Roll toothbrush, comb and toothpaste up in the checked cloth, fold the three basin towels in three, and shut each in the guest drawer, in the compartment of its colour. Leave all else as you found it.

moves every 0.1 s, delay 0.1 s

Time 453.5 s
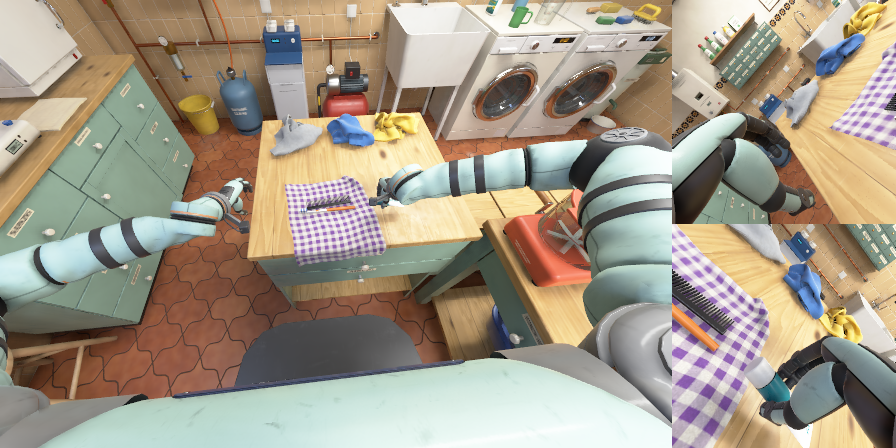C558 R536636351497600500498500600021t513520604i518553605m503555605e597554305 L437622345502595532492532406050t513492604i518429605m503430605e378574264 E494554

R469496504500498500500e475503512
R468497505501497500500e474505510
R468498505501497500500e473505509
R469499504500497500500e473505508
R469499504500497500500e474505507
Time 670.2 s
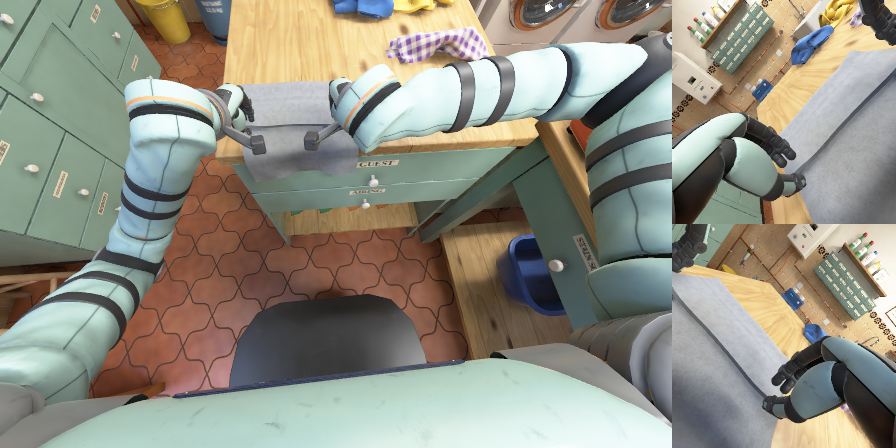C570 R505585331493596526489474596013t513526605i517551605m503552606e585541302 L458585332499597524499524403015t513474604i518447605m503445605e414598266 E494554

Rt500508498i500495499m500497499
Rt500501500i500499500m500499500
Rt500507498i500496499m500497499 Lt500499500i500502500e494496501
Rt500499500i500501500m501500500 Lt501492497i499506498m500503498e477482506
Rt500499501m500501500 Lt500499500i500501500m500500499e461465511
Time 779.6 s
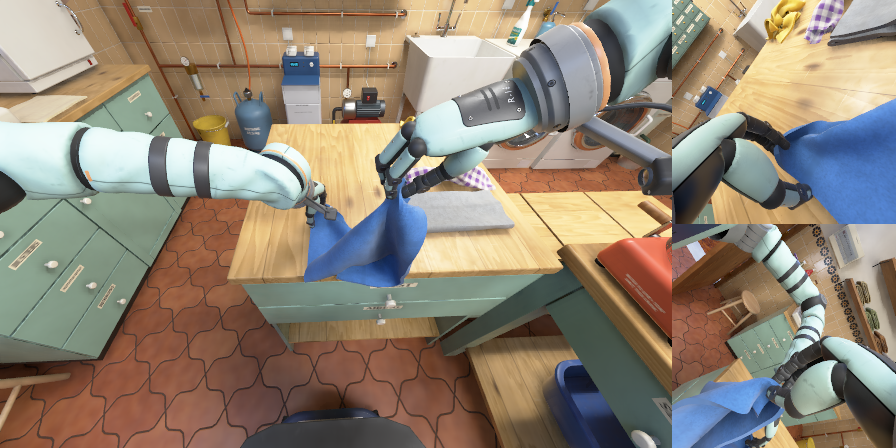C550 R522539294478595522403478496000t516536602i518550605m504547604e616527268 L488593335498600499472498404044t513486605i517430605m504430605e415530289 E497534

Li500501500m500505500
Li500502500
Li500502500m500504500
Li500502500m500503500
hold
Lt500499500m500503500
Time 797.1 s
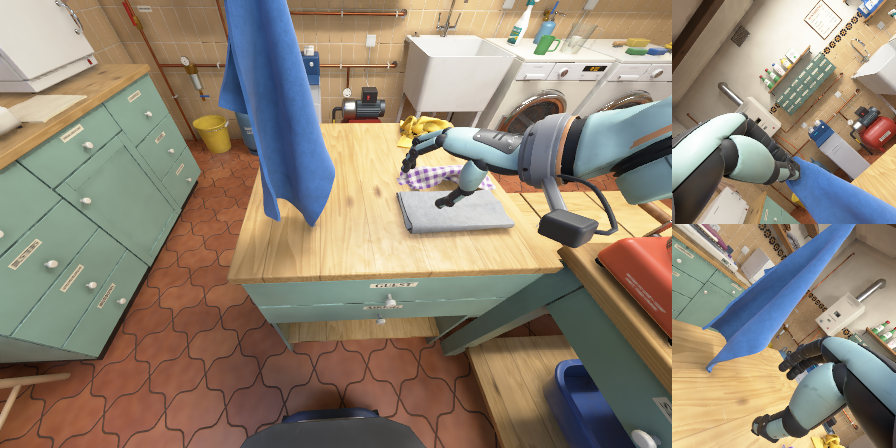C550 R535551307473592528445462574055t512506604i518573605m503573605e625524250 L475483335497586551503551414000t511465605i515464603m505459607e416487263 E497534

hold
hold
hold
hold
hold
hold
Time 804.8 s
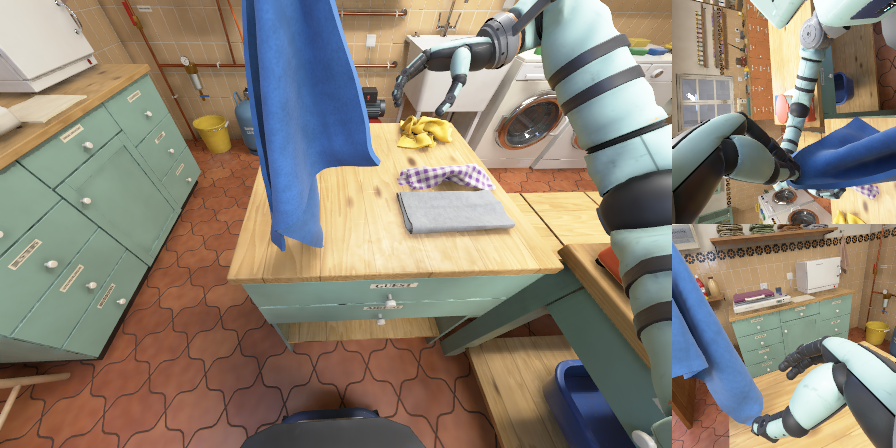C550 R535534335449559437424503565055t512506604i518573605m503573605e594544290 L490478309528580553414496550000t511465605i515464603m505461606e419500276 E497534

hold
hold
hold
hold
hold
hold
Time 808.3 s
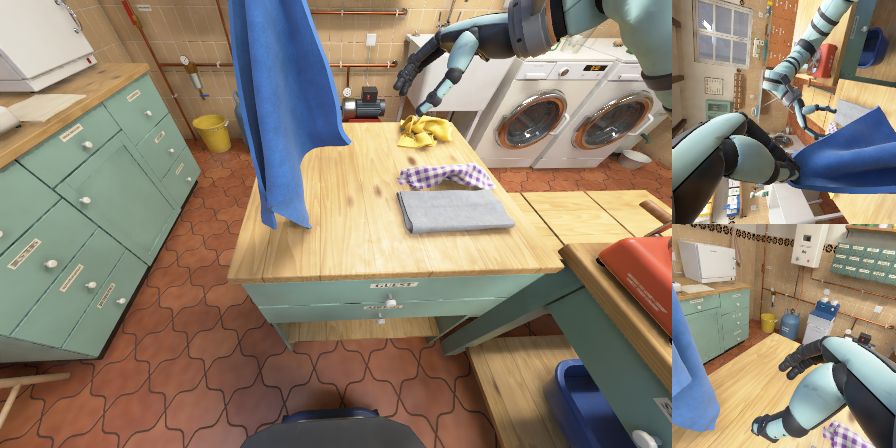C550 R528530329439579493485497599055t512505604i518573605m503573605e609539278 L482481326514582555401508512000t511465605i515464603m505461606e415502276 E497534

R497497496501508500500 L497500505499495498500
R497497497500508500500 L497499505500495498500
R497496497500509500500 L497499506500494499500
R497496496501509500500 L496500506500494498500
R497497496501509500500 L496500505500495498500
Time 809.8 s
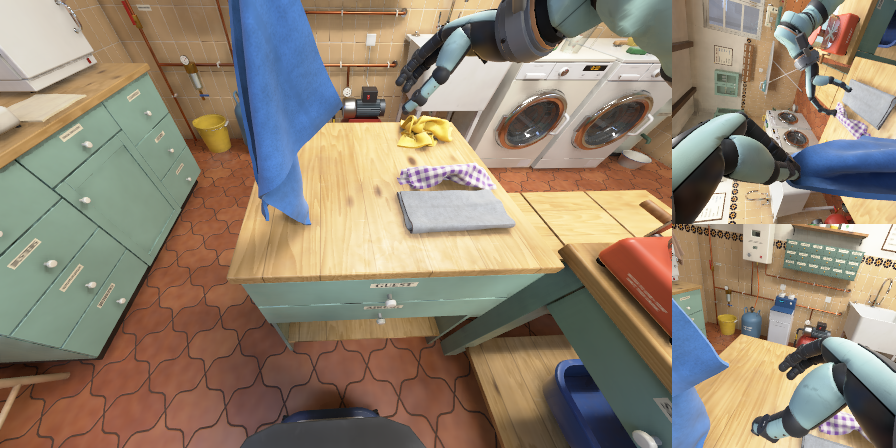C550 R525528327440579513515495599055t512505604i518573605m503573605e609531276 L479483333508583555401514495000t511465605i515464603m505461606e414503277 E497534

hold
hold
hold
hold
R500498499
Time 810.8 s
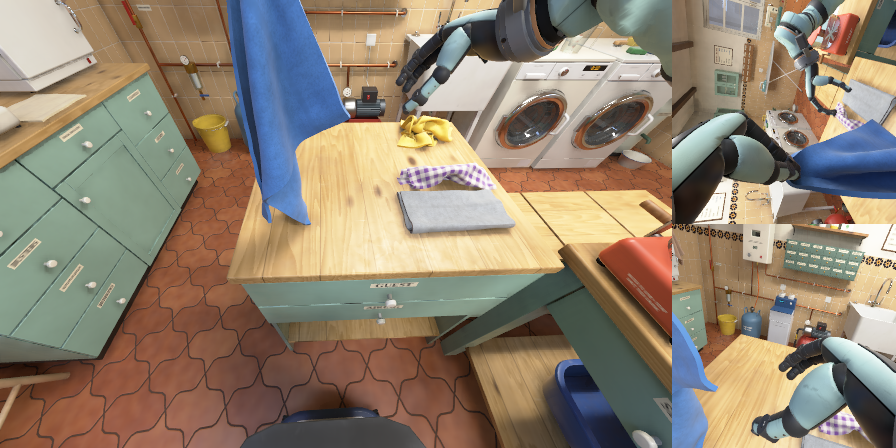C550 R525528327440579513515495599055t512505604i518573605m503573605e609531276 L479482333508583555401514495000t511465605i515464603m505461606e414503277 E497534

hold
hold
hold
hold
hold
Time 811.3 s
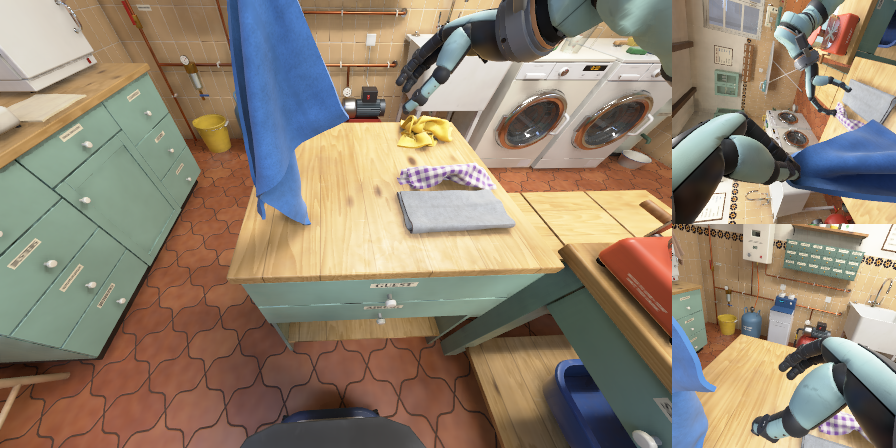C550 R525528327440579513515495599055t512505604i518573605m503573605e609531276 L479482333508583555401514495000t511465605i515464603m505461606e414503277 E497534

hold
hold
hold
hold
hold
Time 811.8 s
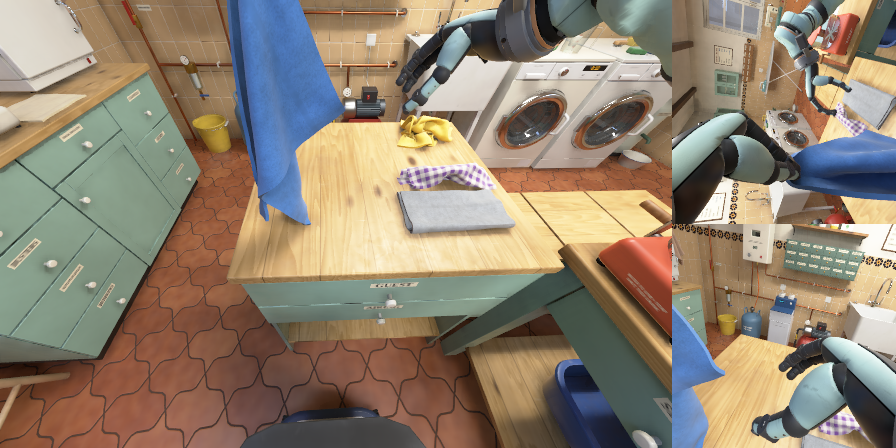C550 R525528327440579513515495599055t512505604i518573605m503573605e609531276 L479482333508583555401514495000t511465605i515464603m505461606e414503277 E497534

hold
hold
hold
hold
hold
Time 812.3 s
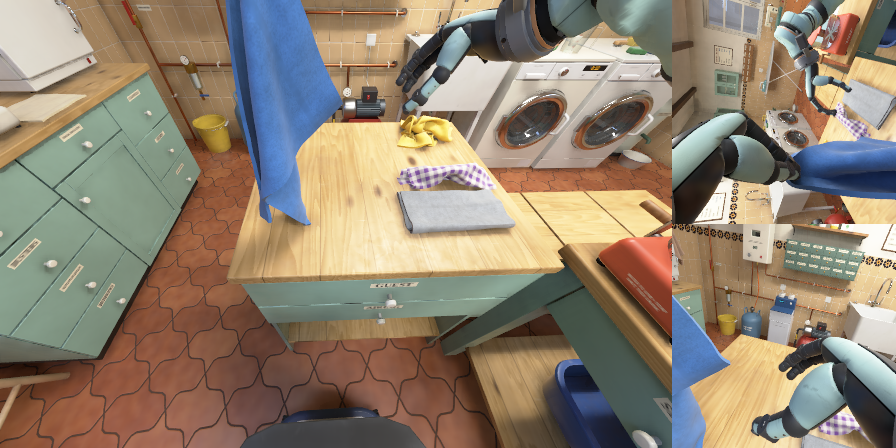C550 R525528327440579513515495599055t512505604i518573605m503573605e609531276 L479482333508583555401514495000t511465605i515464603m505461606e414503277 E497534

hold
hold
hold
hold
R491497500499499504500t500501500i500499500m500499500
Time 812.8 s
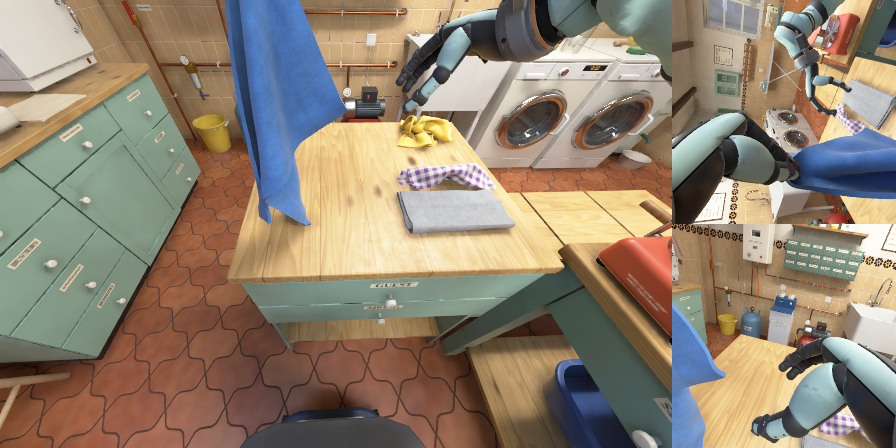C550 R525528327440579513515495599055t512505604i518573605m503573605e609531276 L479482333508583555401514495000t511465605i515464603m505461606e414503277 E497534

R482495502498497509500t500503500i500497500m500497500
R480495502498497511500t501506500i500496500m500498500
R480495500498497511500t500503500i500498500m500498500
R480494500498497511500t500504500i500497500
R480495500498497510500t501509500i500494500m500496500
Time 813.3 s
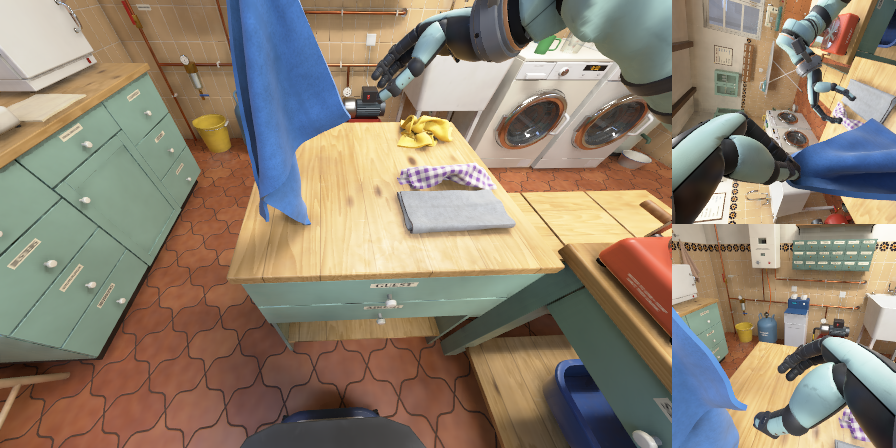C550 R516526328427567507510501599048t513510604i518570605m503571605e606534280 L479483333508583555401514495000t511465605i515464603m505461606e414503277 E497534

R482500499499498506500t500501500i500499500m500499500
R485506499t500506500i500496500m500497500
R487509499t500497500i500501500
R488509499t500499500i500499500m500497500
R488509499
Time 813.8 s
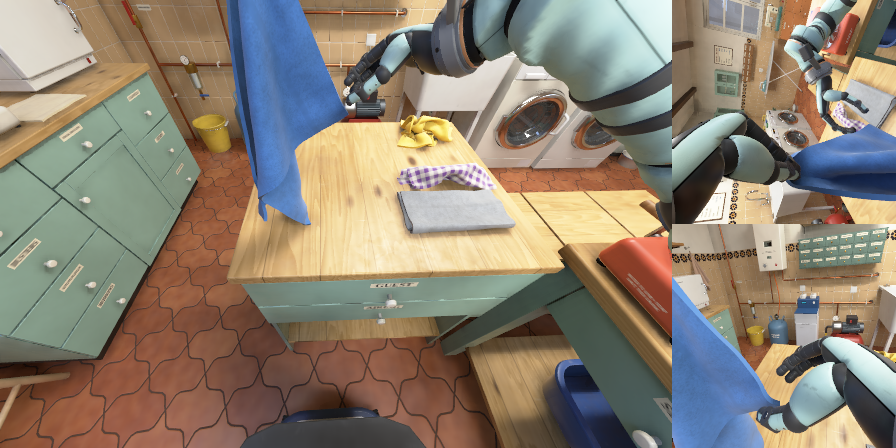C550 R507529328422562504508503600040t513514604i518566605m503568605e601538284 L479482333508583555401514495000t511465605i515464603m505461606e414503277 E497534

R488509499m500499500e490510507
R488508498i500499500m500499500
R490507498
R494504498
hold
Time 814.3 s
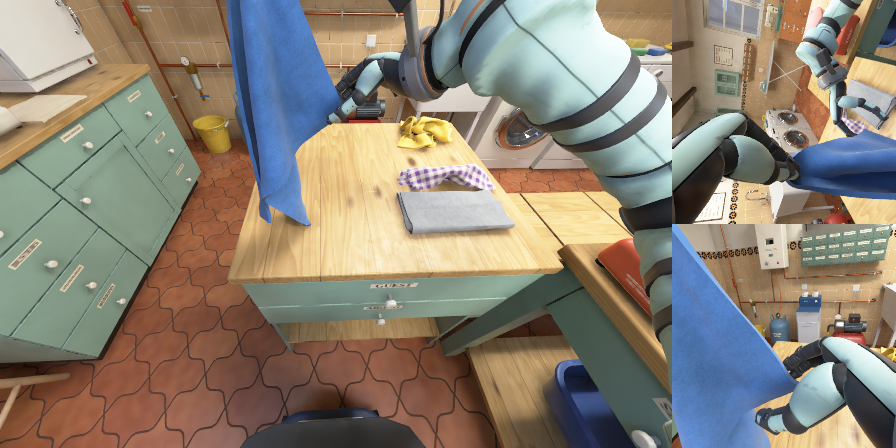C550 R501535329422562504508503600040t513513604i518566605m503566605e597541288 L479483333508583555401514495000t511465605i515464603m505461606e414504277 E497534

hold
hold
hold
hold
hold
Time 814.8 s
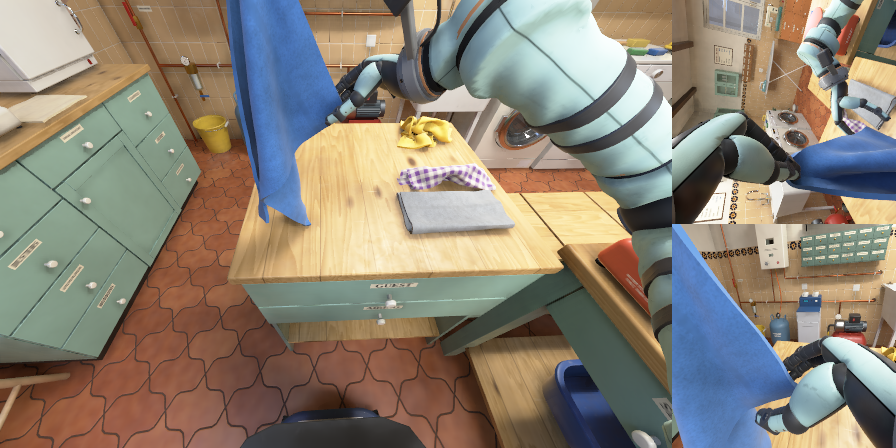C550 R501535329422562504508503600040t513513604i518566605m503566605e596542288 L479483333508583555401514495000t511465605i515464603m505461606e414504277 E497534

hold
Rt500501500
Rt500505500i500496500m500498500
Rt500502500i500498500
Rt500503500i500498500
Rt500510498i500494499m500496499
Rt500502500i500498500m500499500
Rt500506499i500495499m500497499
Rt500499501i500499500m500497500
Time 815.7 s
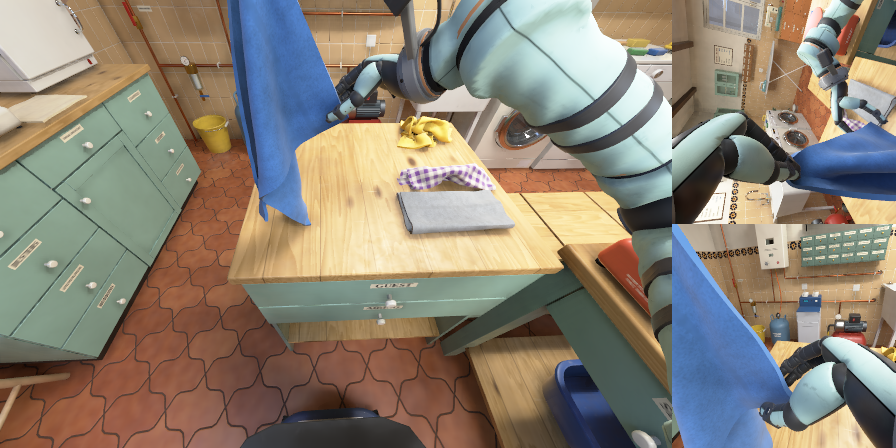C550 R501535329422562504508503600028t513521604i518560605m503562605e596542288 L479483333508583555401514495000t511465605i515464603m505461606e414504277 E497534

Rt500503500i500497500m500498500
Rt500499501i500500501
Rt500503500i500499500m500499500
Rt500498500i500501500
Rt500502500i500497500m500496500
Rt500503499m500499500
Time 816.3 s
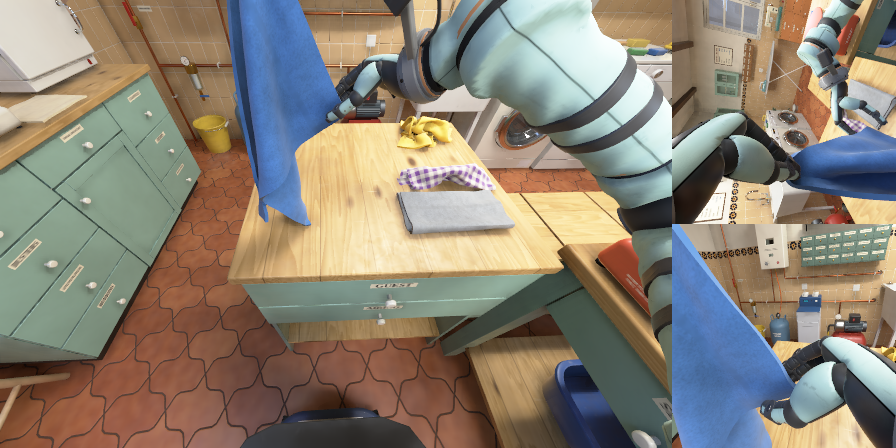C550 R501535329422562504508503600024t513522604i518558605m503560605e596542288 L479483333508583555401514495000t511465605i515464603m505461606e414504277 E497534

Rt500501500i500499500m500499500
Rt500502500i500499500
Rt500508498i500495498m500497499
Rt500499500i499500500m500501500
Rt500505499i500496499m500498500
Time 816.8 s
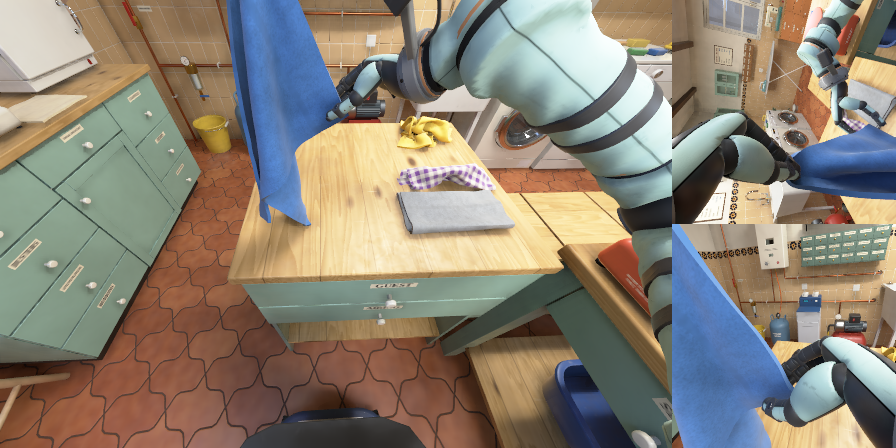C550 R501535329422562504508503600016t513526603i518554604m504557604e596542288 L479483333508583555401514495000t511465605i515464603m505461606e414504277 E497534

Rt500496501i500502501
Rt500501501i500498501m500496501
Ri500499501m500496501
Rt500502500i500499500m500499500
Rt500501500i500499500m500498500
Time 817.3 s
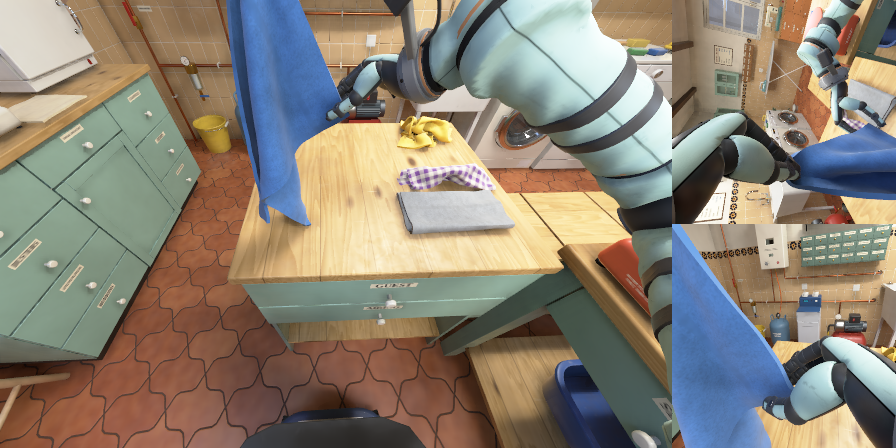C550 R501535329422562504508503600014t513526604i518553605m504554606e596542288 L479483333508583555401514495000t511465605i515464603m505461606e414504277 E497534

Ri500498500
Rt500505499i500495499m500497499
Rt500501500i500498500m500498500
Rt500502500i500498500
Rt500507498i500495498m500497499
Rt500499500i500499500m500499500
Rt500505499i500496499m500497499
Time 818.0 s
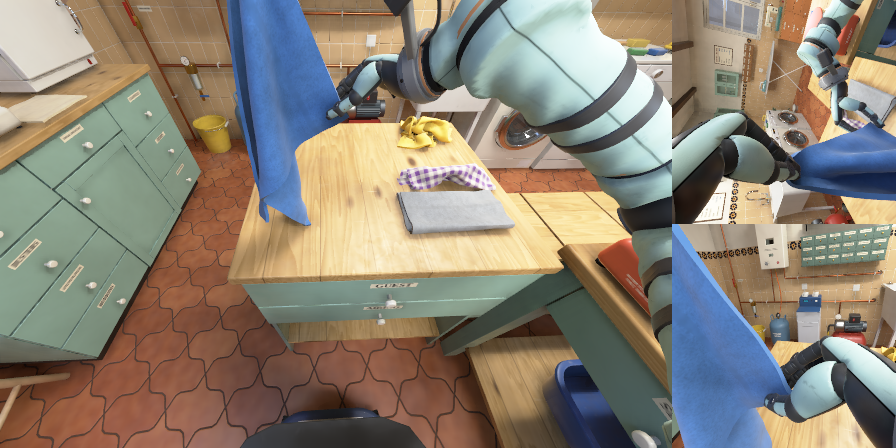C550 R501535329422562504508503600007t513530604i518549605m504551605e596542288 L479483333508583555401514495000t511465605i515464603m505461606e414504277 E497534

Rt501509497i500494498m500496499
Rt501514495i499491496m500495498
Ri499492497
Rt501512495i499491497m500497499
hold
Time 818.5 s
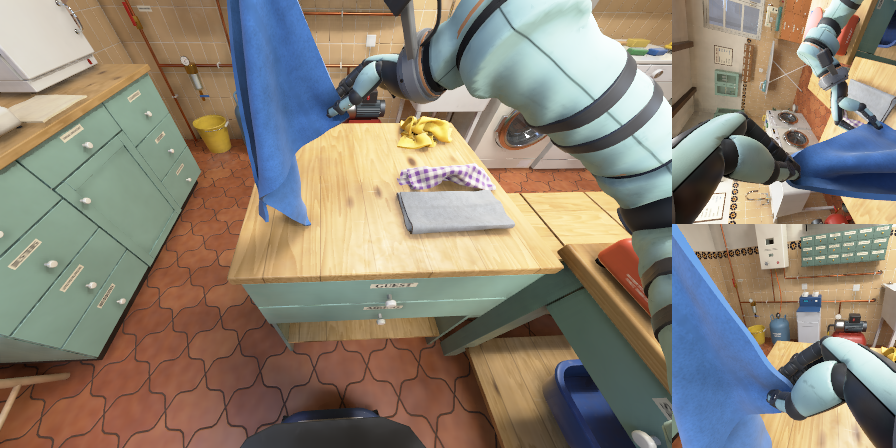C550 R501535329422562504508503600000t513533603i517547604m503546604e596542288 L479483333508583555401514495000t511465605i515464603m505461606e414504277 E497534

Rt502513495
Ri500490496m500497499
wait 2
Rt501513495
R501498499 L500498498500499500500
R503495497500499497500 L497498496498495499500
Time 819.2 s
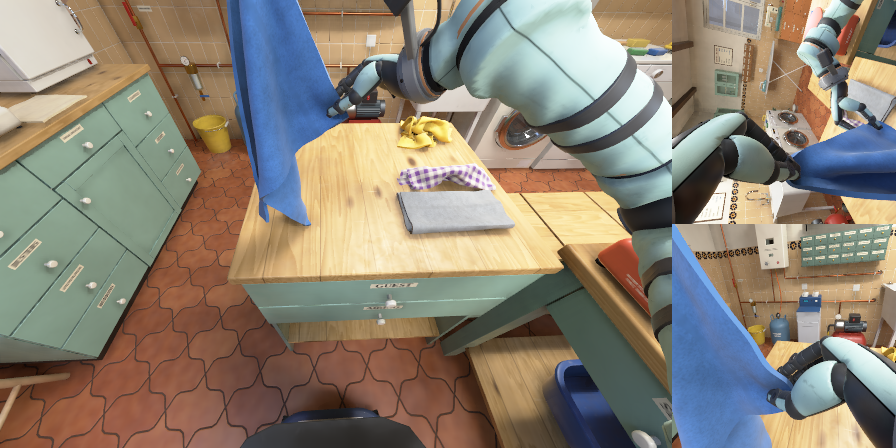C550 R501535329422562504508503600000t513534603i519546605m503546604e596542288 L479483333508583555401514495000t511465605i515464603m505461606e414504277 E497534

R506491496500499494500t501513495 L494499495495491499500
R507489495501500493500m501497499 L492499494494489499500
R507489495501500493500 L492498494495489499500
R507489495500499493500 L493498494495489499500
R507489496500499493500i498489496 L493499495494488499500
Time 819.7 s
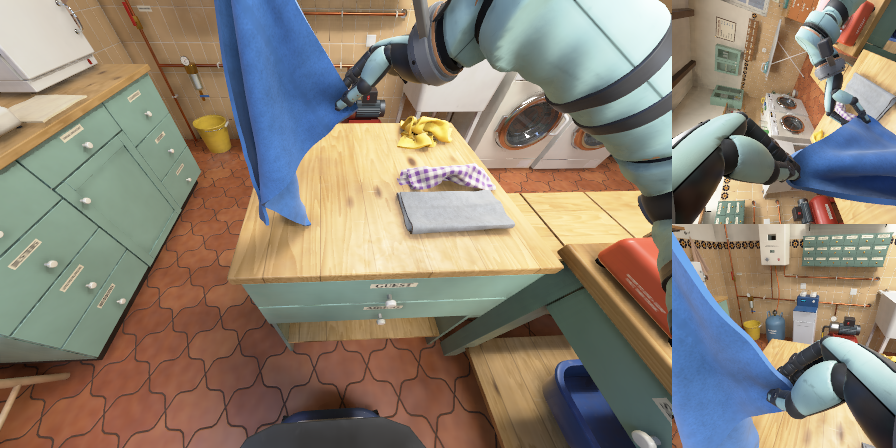C550 R504531327428569504507502600000t514534603i519546605m504546604e597536287 L475483332502587549403514478000t511465605i515464603m505461606e412501274 E497534

R508489496501499493500 L493498495494488499500
R508489495501499493500 L494499494495489498500
R507488492501499493500t501514494m500496498 L495500492496489498500
R506487489501499493500 L495500490496489498500
R506486488501500493500 L495501489495489497500
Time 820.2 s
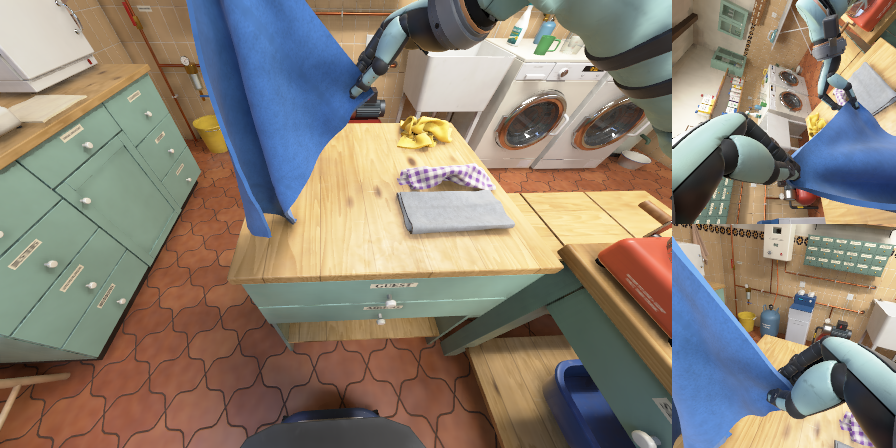C550 R508526325438578503505500600000t513534603i518546605m504545604e597528285 L470484329494592540411513456000t511465605i515464603m505460606e409499270 E497534

R507487488501500492500 L495501489495489497500
R506488489501499492500 L495502489496489498500
R505488490501499493500 L495502490496489498500
R505488490501499493500 L494501490496489497500
R506487489501499493500 L495501488496489497500
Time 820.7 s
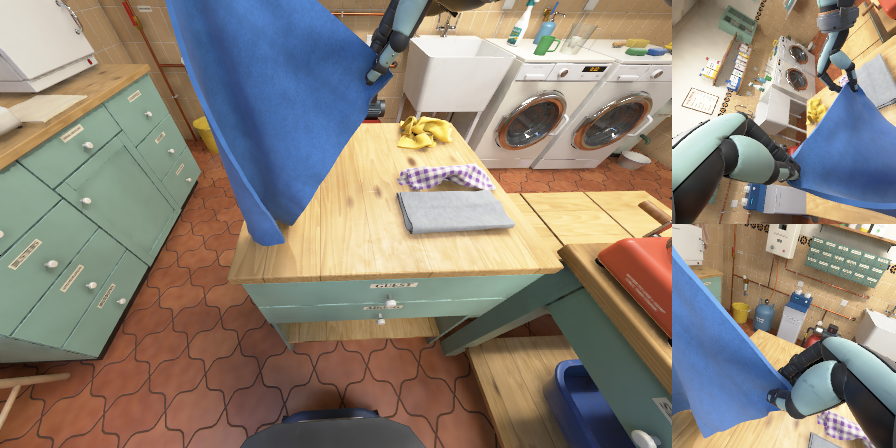C550 R512520319450586504504498600000t513534603i518546605m504545604e596520283 L467486323491595530424513437000t511465605i515464603m505460606e406496266 E497534

R505487486501499493500 L497503486496489497500
R505489484501499493500 L498504485496489497500
R504489484502499493500 L497504484497489497500
R504488484502499493500 L496503484497489497500
R503489484501499493500 L496503484497489497500
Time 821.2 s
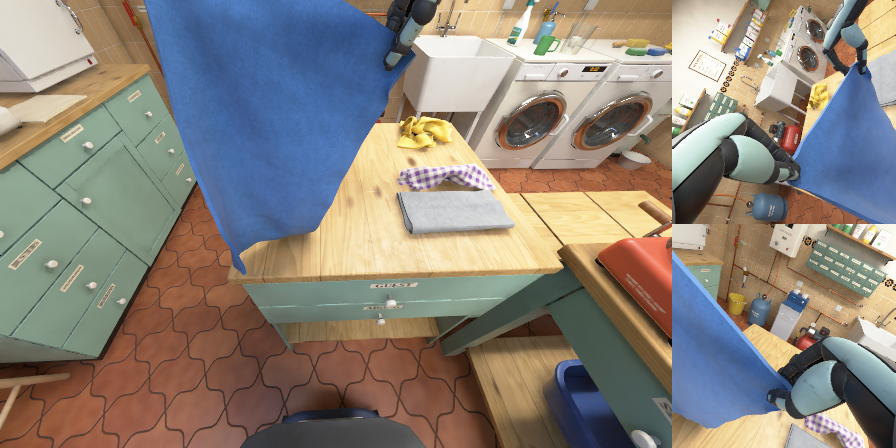C550 R515514312462592505502495600000t513534603i518546605m504545604e596511279 L464489316492597521440512421000t511465605i515464603m506460606e402495261 E497534

R503489484501499493500 L498504484497489497500
R504489483501499493500 L498505483497489497500
R504489482501499493500 L497506482497489497500
R503490482501499493500 L497506481498489497500
R503490481502499493500 L499507481498489497500
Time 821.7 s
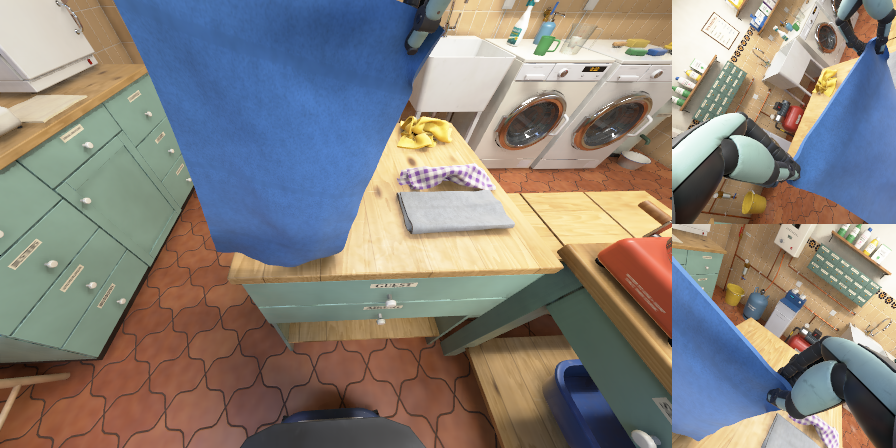C550 R517509303474596507499493600000t513534603i518546605m504545604e594503275 L462493307494599514459511409000t511465605i515464603m506460607e398493254 E497534

R502491480502499493500e496490494 L500509481498488497500
R502491480501498493500 L500509481499489498500
R502491481501498493500 L499508481499489498500e497499493
R502491480502499493500 L499508480498489498500e497500496
R502491480502499493500 L499509480498489498500e498500497
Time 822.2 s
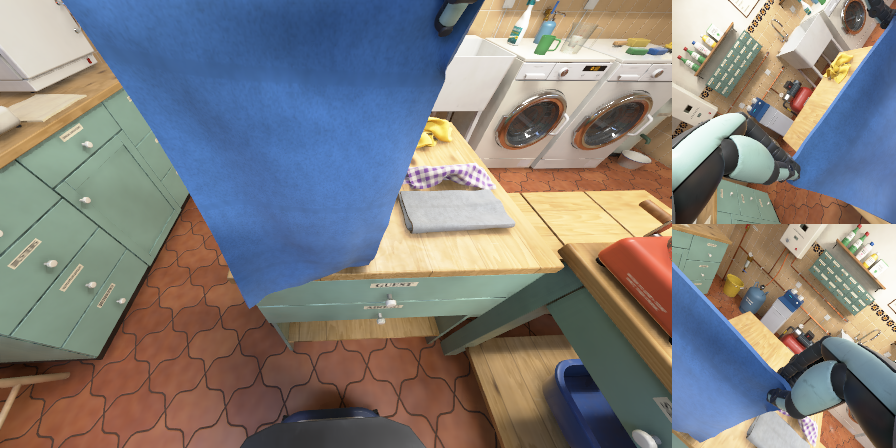C550 R518504293487599509495490599000t513534603i518546605m504545604e592495270 L461499296497599511480511402000t511465605i515464603m506459607e395491248 E497534

R502492483501499494500 L499510482498490498500e498499496
R501503490498499496500 L499513490497494499500
R501515496496500498500 L499518498496498500500
R502520500496500499500 L499521502495500501500
R502520501495500499500 L499520501495500501500
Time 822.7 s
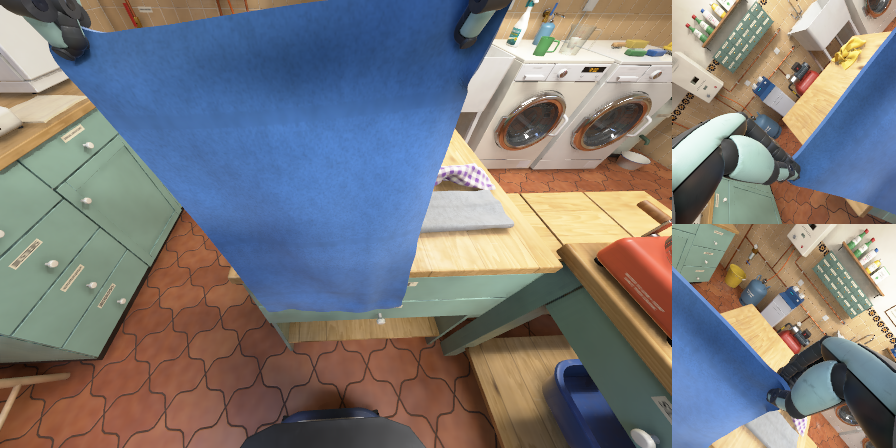C550 R519506287496600508493492599000t514534603i518547605m504545604e591492267 L461507289499600506495506400000t510465605i515464603m506459607e394492247 E497534

R502520499495500500500 L500521499495500501500
R502520498496500500500 L500521498495500500500
R501520498496500499500 L499521498495500500500
R501519499495500499500e502512510 L499520499496501501500
R501511499 L499512500
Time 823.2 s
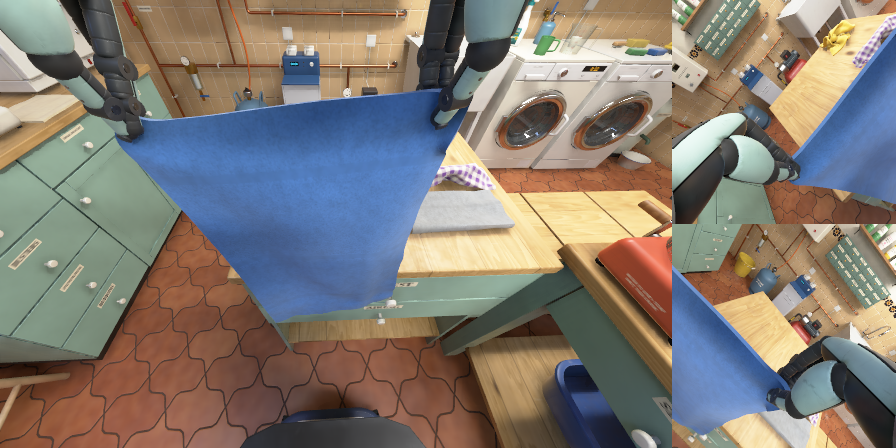C550 R519518286498600500493500600000t514534603i518547605m504545604e593495269 L461519289499600497495497400000t510464605i515464603m506458607e392495249 E497534

hold
R501499499
hold
hold
hold
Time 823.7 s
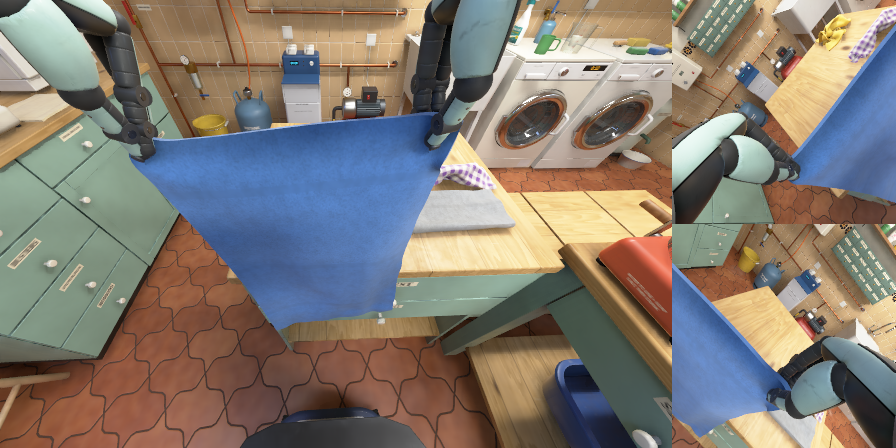C550 R519520286498600497493503600000t514534603i518547605m504545604e593497270 L461522288498600496495495400000t510464605i515464603m506458607e392496250 E497534

hold
hold
hold
hold
hold
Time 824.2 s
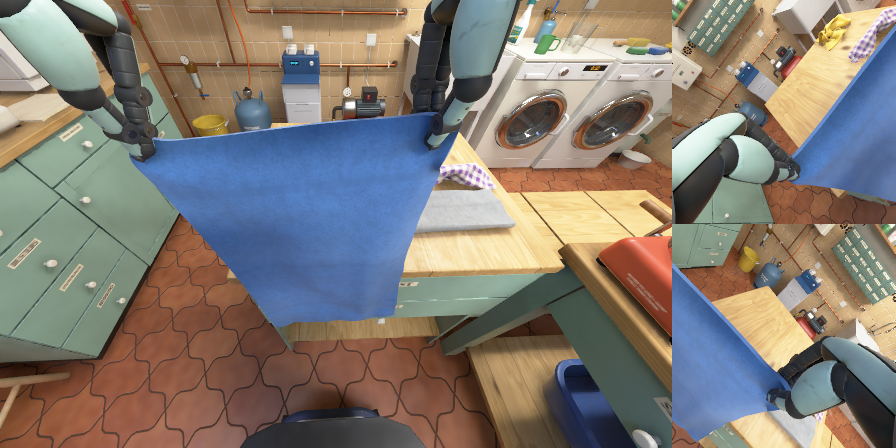C550 R519520286498600497493503600000t514534603i518547605m504545604e593497270 L461522289499600495495495400000t510464605i515464603m506458607e392496250 E497534

hold
hold
hold
hold
hold
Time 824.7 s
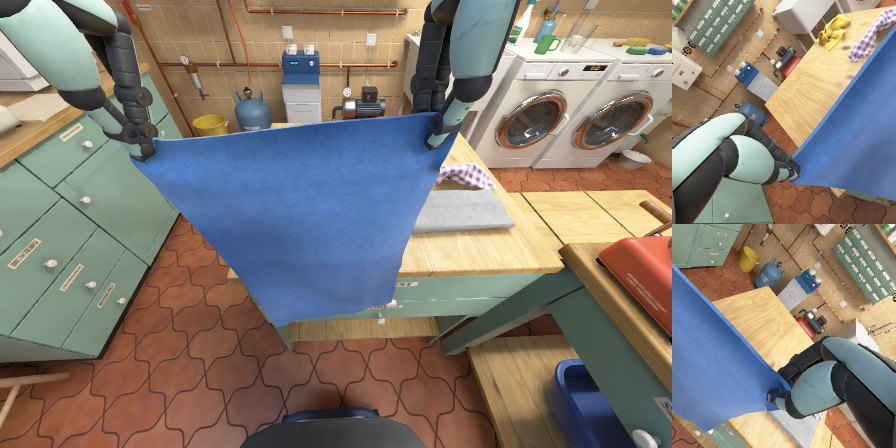C550 R519520286498600497493503600000t514534603i518547605m504545604e593497270 L461522289499600495495495400000t510464605i515464603m506458607e392496250 E497534

hold
hold
hold
hold
hold
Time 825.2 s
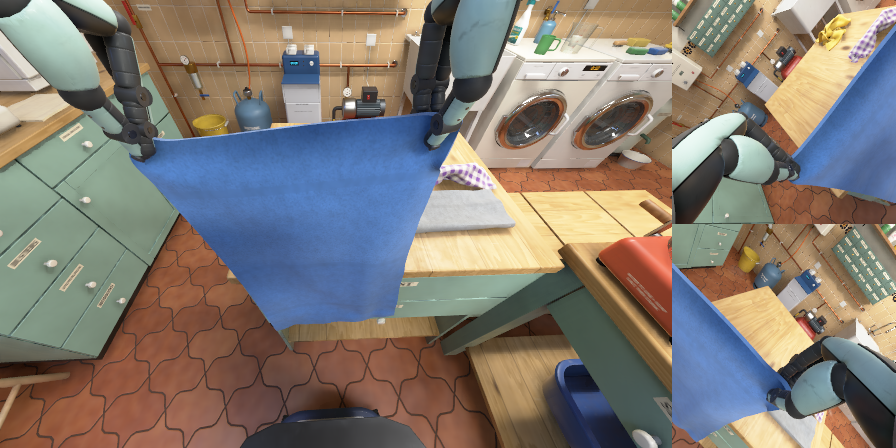C550 R519520286498600497493503600000t514534603i518547605m504545604e593497270 L461522289499600495495495400000t510464605i515464603m506458607e392496250 E497534

hold
hold
hold
hold
hold
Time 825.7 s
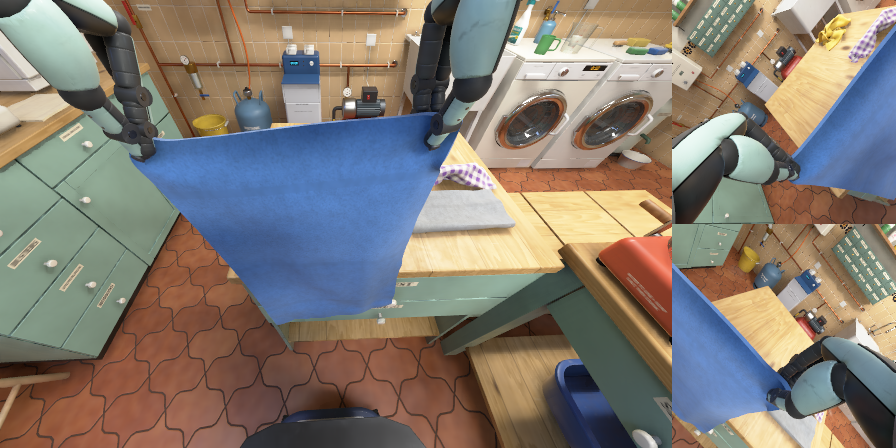C550 R519520286498600497493503600000t514534603i518547605m504545604e593497270 L461522289499600495495495400000t510464605i515464603m506458607e392496250 E497534

hold
hold
hold
hold
hold
